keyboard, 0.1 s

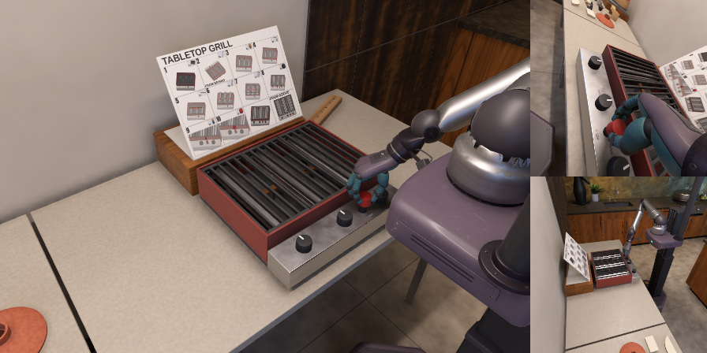R 263 709 779, 0 100 -1, -100 0 4, 22, tips 15 27 124, 24 63 125, 7 67 125, -11 43 56, -22 42 51. Base. Camera 833, 0 64 77, 100 -1 0

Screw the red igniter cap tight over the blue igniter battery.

> d1 e1 x15
